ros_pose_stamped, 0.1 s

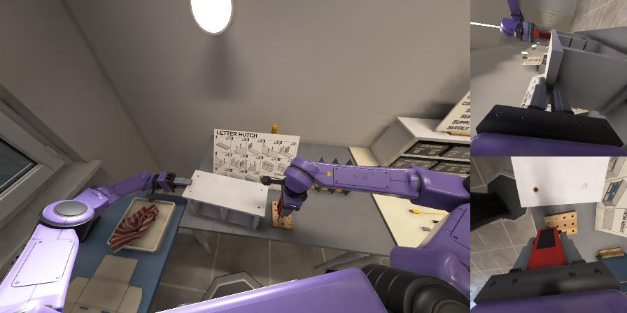R 344 -238 200, 0 0 -100, 95 -30 0, 46. L 531 119 164, -24 -97 0, 0 0 -100, 16. Base. Head -10 48. Camera 127 -14 760, 66 -12 -74, -17 -98 0
right_pose: {position: {x: 0.3439, y: -0.2381, z: 0.2000}, orientation: {x: -0.807, y: -0.590, z: 0.002, w: 0.001}}
right_gripper: {position: 0.0461}
left_pose: {position: {x: 0.5307, y: 0.1192, z: 0.1640}, orientation: {x: -0.085, y: -0.700, z: 0.704, w: 0.086}}
left_gripper: {position: 0.0156}
base: {forward: 0.0000, left: 0.0000, turn_left: 0.000}
head: {pan: -0.176, tilt: 0.839}

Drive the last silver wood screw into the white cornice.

right_pose: {position: {x: 0.3442, y: -0.2373, z: 0.1986}, orientation: {x: -0.807, y: -0.590, z: 0.001, w: 0.001}}
right_gripper: {position: 0.0360}
left_pose: {position: {x: 0.5304, y: 0.1192, z: 0.1621}, orientation: {x: -0.085, y: -0.701, z: 0.703, w: 0.086}}
left_gripper: {position: 0.0000}
